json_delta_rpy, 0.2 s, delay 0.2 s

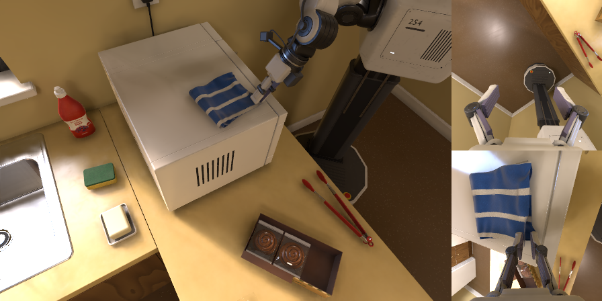R 493 -453 305, 14 -41 -90, -77 53 -36, 14. L 563 247 401, 0 0 -100, 0 -100 0, 96. Camera 1034 -419 844, -54 -12 -84, -27 96 4

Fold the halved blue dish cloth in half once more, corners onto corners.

{"right": {"position": {"x": -4.9, "y": 3.2, "z": 0.8}, "rotation": {"roll": 0.0, "pitch": 0.4, "yaw": 0.0}, "grip": 0.14}}
